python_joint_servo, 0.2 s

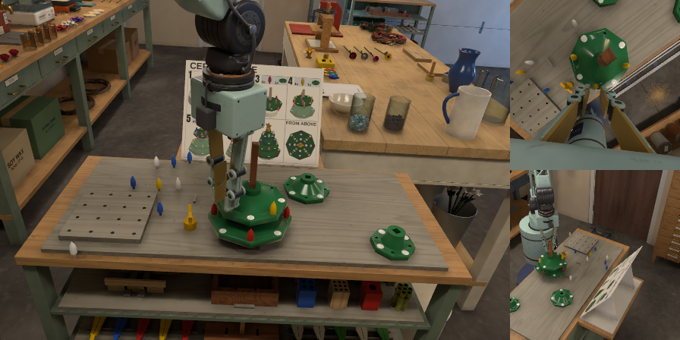R joints 46 8 127 0 44 -1, 378 -360 145, 0 0 -100, -71 -71 0, 27. Torso joints 5. Camera -282 -390 613, 85 -3 -52, 0 -100 6
arm.servo_j([0.801, 0.146, 2.225, 0.000, 0.766, -0.018])
arm.gripper.move(0.027)
torso.move(0.005)

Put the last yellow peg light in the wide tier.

arm.servo_j([0.753, 0.114, 2.170, -0.003, 0.858, 0.037])
